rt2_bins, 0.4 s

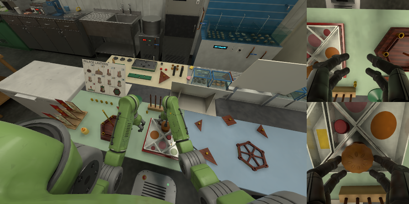R 487 13 915, 0 0 -100, -1 100 0, 67, tips 19 -42 147, 18 41 147, -18 34 146, -18 -35 146. L 370 200 1000, 0 0 -100, 0 100 0, 38, tips 18 27 147, 18 -27 147, -18 -27 146, -18 26 146. Base. Camera 105 19 1657, 59 14 -79, 24 -97 0

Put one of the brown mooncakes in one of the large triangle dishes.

0 127 128 126 128 128 128 150 128 128 128 128 128 128 128 128 128 128 128 128 128 128 128 128 128 128 179 128 128 128 128 128 128 128 128 128 128 128 128 128 128 128
